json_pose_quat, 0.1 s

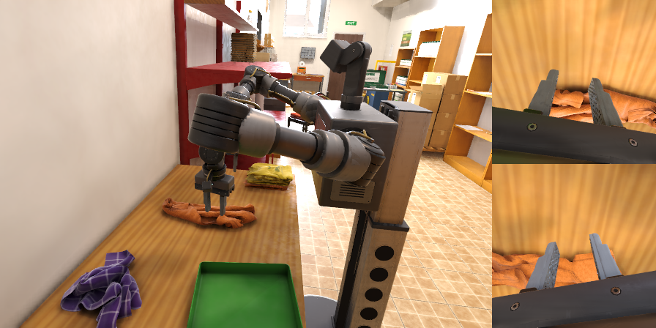R 470 -175 938, 0 2 -100, -95 -30 -1, 40. L 447 188 949, 0 -10 -100, 97 -24 2, 40. Base. Camera 270 978 1414, 10 -93 -36, -99 -12 4
{"right": {"position": [0.470, -0.175, 0.938], "rotation": [0.007, -0.808, 0.590, 0.004], "gripper": 0.040}, "left": {"position": [0.447, 0.188, 0.949], "rotation": [0.039, 0.785, 0.617, -0.031], "gripper": 0.040}, "base": [0.000, 0.000, 0.000]}

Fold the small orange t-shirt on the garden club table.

{"right": {"position": [0.459, -0.166, 0.932], "rotation": [0.014, -0.854, 0.521, 0.010]}, "left": {"position": [0.440, 0.172, 0.944], "rotation": [0.042, 0.834, 0.550, -0.027]}}
